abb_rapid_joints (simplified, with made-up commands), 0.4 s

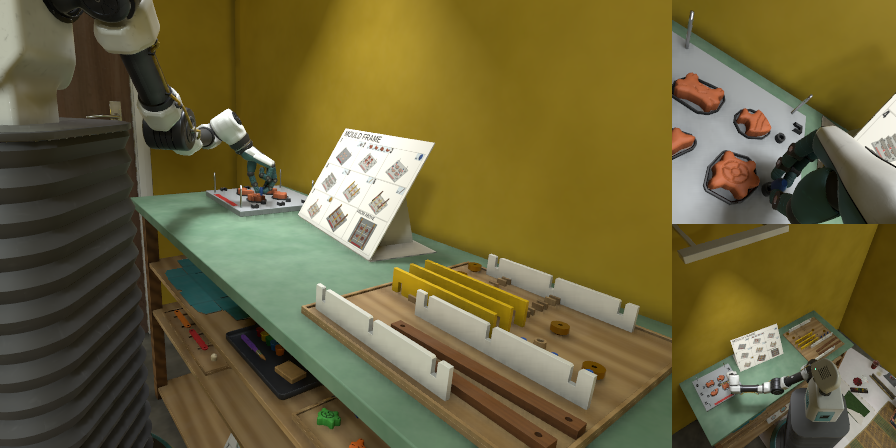R joints 39 -1 50 -36 -74 71, 606 -309 848, 0 0 -100, 43 -90 0, 7, tips 15 35 124, 23 57 125, 6 58 125, -11 43 56, -22 42 51. Torso joints 395. Base. Camera -748 -568 1126, 96 1 -27, 3 -100 5
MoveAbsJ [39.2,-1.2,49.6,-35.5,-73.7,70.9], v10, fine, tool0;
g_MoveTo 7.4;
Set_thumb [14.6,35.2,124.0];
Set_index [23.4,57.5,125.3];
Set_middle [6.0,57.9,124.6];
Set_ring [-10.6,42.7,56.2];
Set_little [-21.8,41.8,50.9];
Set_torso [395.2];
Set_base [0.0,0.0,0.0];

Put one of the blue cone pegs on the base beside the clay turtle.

MoveAbsJ [39.2,-0.5,46.3,-35.5,-70.8,72.5], v50, fine, tool0;
g_MoveTo 0.0;
Set_thumb [16.2,48.4,119.9];
Set_index [21.9,49.9,122.6];
Set_middle [5.8,52.2,122.9];
Set_ring [-10.8,43.0,56.1];
Set_little [-21.1,41.0,51.6];
Set_base [-0.1,0.0,0.0];
